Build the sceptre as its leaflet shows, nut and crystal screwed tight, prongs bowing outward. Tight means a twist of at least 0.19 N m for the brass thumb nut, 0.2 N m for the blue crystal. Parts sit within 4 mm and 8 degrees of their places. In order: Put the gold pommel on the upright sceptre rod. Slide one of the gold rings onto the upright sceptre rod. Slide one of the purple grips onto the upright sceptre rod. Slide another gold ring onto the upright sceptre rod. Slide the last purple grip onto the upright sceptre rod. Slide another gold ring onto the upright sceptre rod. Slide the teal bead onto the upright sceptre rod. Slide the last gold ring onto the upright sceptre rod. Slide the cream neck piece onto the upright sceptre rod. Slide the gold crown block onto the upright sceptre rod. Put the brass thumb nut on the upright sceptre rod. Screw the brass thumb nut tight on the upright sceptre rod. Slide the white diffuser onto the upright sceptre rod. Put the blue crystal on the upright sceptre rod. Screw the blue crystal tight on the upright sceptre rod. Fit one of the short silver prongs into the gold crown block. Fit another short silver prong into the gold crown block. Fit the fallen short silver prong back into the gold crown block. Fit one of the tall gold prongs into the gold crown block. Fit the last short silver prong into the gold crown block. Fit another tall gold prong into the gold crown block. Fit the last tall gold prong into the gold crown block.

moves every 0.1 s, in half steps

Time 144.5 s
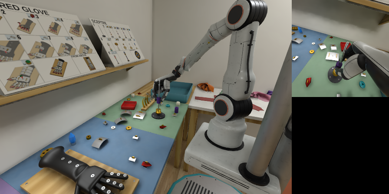C522 R525592470481593468415501552010t522544676i522588677m510564589r486561579l469560572e593477395

R500558500
R499550498
R499536498
R500524500
R500512500
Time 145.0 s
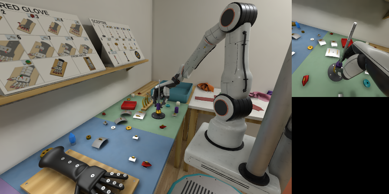C522 R525603470481593468415500552010t522544676i522588677m510564589r486561579l469560572e591478403

hold
R500500497500500500500
hold
Ri502487496
Rt501509499i501497500m500500501
Rt500487504i499521504m499498504r500499502
Rt499464504i498534504m499499505r499500504l501499502
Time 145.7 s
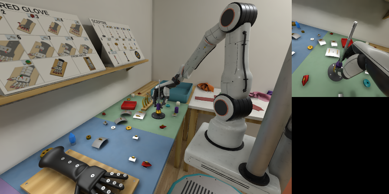C522 R525603470481593468415500552020t522539678i521599680m509563592r486561580l469560573e591478403

Rt498452501i498545501m499499508r500498505l501497507
R500500500t500454496i501539496m500499513r500497511l501497509
Ri502526494l500498505
Rt501486496l500500502
Rr500500503l500500502
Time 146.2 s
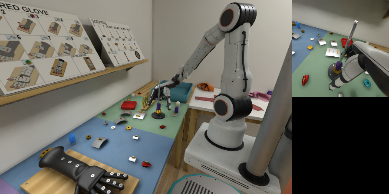C522 R524604470481593468415500552095t521485675i522642678m509562605r486558592l469556581e591479403

hold
Rt500499500l501500502
Rl501500502
hold
Rl501499501
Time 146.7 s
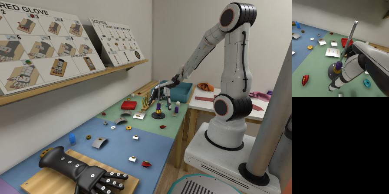C522 R524604470481593468415500552097t521484675i522642678m509562605r486558593l470556584e591479403

R502498503t500503501i499500500
R514494525t500508502i499494500
R524488549t500512502i500491500
R527478577500500503500t500511501i500491499
R518474591501502504500t499510500i500496498
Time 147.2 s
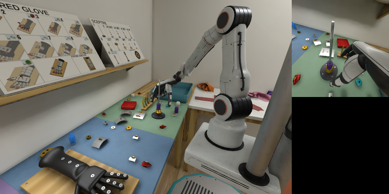C522 R529600483479592468415499553078t522497677i521631679m509562605r486557594l470555584e591480409

R501472599502504503500t500509500i500495499
R485474601502506503500t500509500i500490500
R472482600503508500500t500509500i500489500
R466492598503512498500t500509500i500489500
R456504592506516495500t500509500i500489495
